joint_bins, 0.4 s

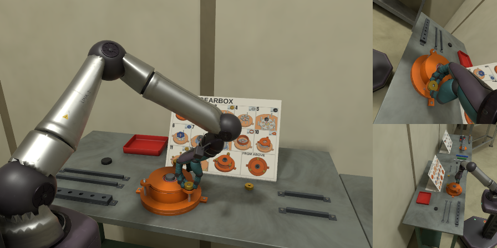R joints 7 55 -53 92 -112 -92 26, 438 -214 86, 0 0 -100, 27 96 0, 19, tips 10 29 124, 25 63 125, 6 63 125, -10 43 56, -22 42 51. Torso joints 716. Base. Camera -298 -445 586, 89 29 -36, 30 -95 -1

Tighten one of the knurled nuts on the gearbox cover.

128 127 128 131 133 131 134 11 130 128 128 128 127 128 128 128 128 128 128 128 128 128 128 128 128 128 128
